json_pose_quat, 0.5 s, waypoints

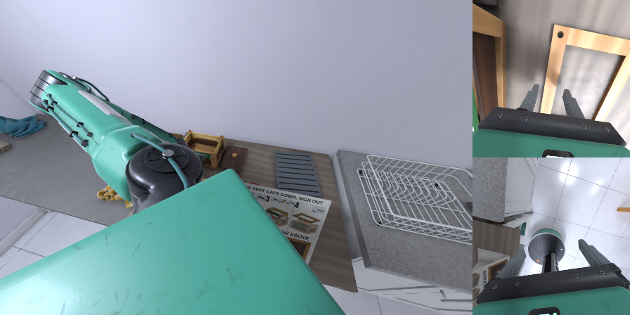R 429 -331 293, 0 0 -100, -34 -94 0, 110. L 146 625 44, 0 0 -100, -71 -70 0, 50. Base. Head 58 48. Camera 94 67 747, 35 57 -74, 85 -53 0
{"right": {"position": [0.429, -0.331, 0.293], "rotation": [0.000, -0.985, 0.171, 0.000], "gripper": 0.110}, "left": {"position": [0.146, 0.625, 0.044], "rotation": [0.001, 0.922, -0.387, 0.001], "gripper": 0.050}, "base": [0.000, 0.000, 0.000], "head": [1.012, 0.839]}

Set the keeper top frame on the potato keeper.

{"left": {"position": [0.149, 0.625, 0.013], "rotation": [-0.001, 0.924, -0.383, 0.000]}, "head": [1.011, 0.839]}
